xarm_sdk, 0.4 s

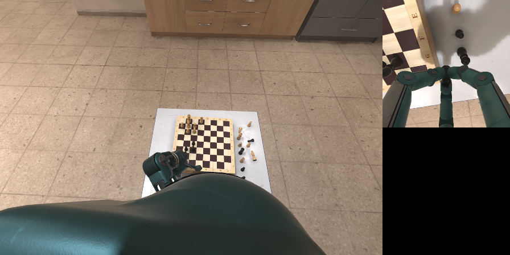R 297 159 492, 1 -1 -100, -90 44 -1, 6, tips 0 -11 151, 9 5 152, -11 6 151. Camera 94 23 1264, 49 17 -86, 34 -94 0
arm.set_servo_cartesian([297.3, 158.5, 491.9, -179.3, -0.1, -116.1])
arm.set_gripper_position(34)
arm.move_thumb(0.0, -10.7, 151.2)
arm.move_index(9.4, 5.4, 151.7)
arm.move_middle(-10.5, 6.1, 151.4)

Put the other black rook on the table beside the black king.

arm.set_servo_cartesian([250.4, 187.3, 456.6, -180.0, 0.1, -112.8])
arm.set_gripper_position(0)
arm.move_thumb(0.0, -3.0, 146.9)
arm.move_index(-1.5, -1.0, 144.8)
arm.move_middle(0.2, 0.0, 144.8)
